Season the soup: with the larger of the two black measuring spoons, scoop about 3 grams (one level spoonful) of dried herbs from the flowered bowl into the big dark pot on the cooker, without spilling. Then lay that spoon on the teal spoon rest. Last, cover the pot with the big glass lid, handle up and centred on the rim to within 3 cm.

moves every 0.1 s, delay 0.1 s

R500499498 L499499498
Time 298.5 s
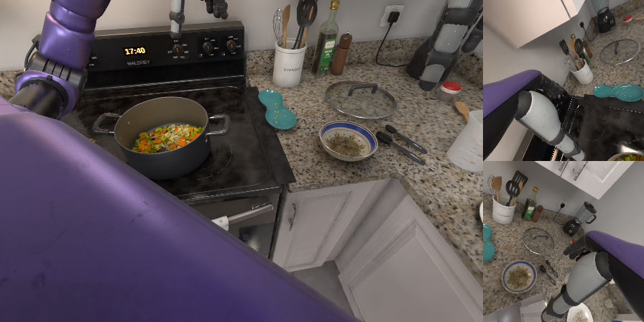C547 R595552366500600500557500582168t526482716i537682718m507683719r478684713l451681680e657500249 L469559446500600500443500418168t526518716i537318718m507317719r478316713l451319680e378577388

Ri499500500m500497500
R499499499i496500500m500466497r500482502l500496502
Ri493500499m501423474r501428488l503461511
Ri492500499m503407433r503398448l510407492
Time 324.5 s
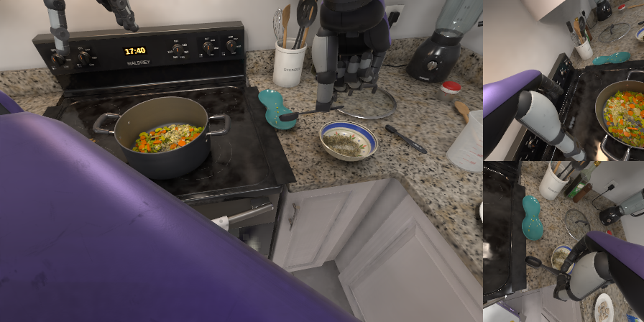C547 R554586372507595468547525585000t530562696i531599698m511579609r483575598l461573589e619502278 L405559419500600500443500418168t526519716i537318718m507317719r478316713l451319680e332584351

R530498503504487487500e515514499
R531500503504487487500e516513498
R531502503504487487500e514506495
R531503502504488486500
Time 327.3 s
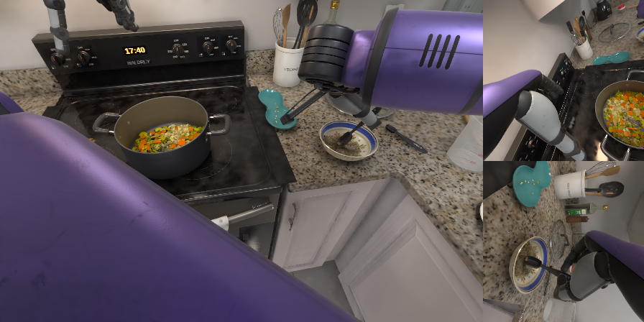C547 R591602388573568495507500600000t529563696i531599698m511579609r483575598l461573589e629531283 L405558419500600500443500418168t526519716i537318718m507317719r478316713l451319680e332584352

R528499508e512498493
R524501507
R519504503
R512508499
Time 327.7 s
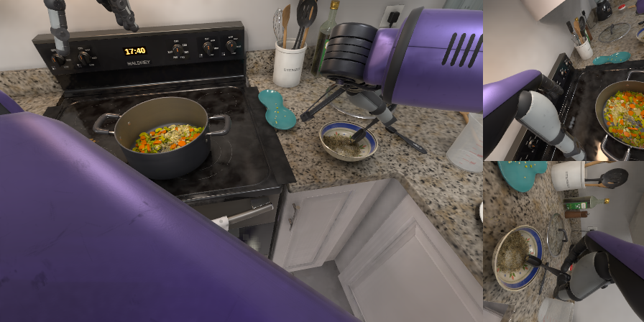C547 R602604391573568494507501600000t530563696i531599698m511579609r483575598l461573589e634530280 L405559419500600500443500418168t526519716i537318718m507317719r478316713l451319680e332584352

R498508498
R486504498
R476501498501500501500
R472501498501500504500
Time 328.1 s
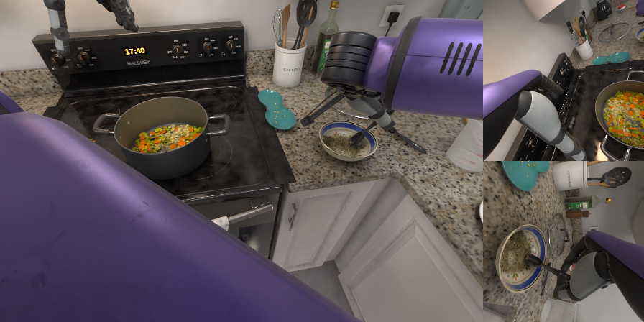C547 R598606391572569495507500600000t530563696i531599698m511579609r483575598l461573589e632531281 L405559419500600500443500418168t526519716i537318718m507317719r478316713l451319680e332584352

R474502497501500509500
R481503497502500514500
R490503496502500517500e522522490
R500503496502500519500e532526483
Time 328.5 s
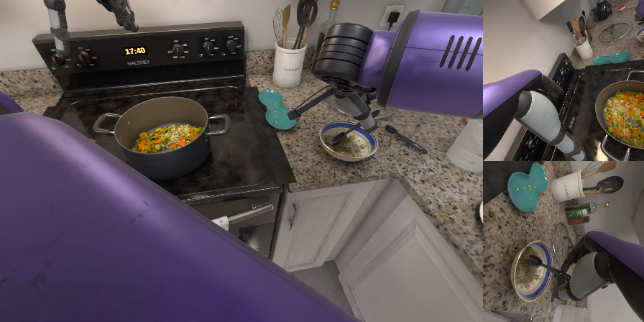C547 R588608390559581497507498600000t530563696i531599698m511579609r483575598l461573589e635535280 L405559419500600500443500418168t526519716i537318718m507317719r478316713l451319680e332584352

R507507497502500519500
R512509497503500519500
R514512496503501519500
R515513496503501520500
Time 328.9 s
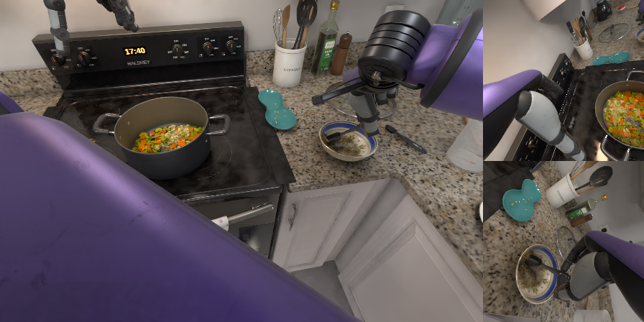C547 R591613389535594500507497600000t530563696i531599698m511579609r483575598l461573589e651544270 L405559419500600500443500418168t526519716i537318718m507317719r478316713l451319680e332584352

R514513497503500519500
R512513497503500519500
R509513498503501519500
R506512498503501519500
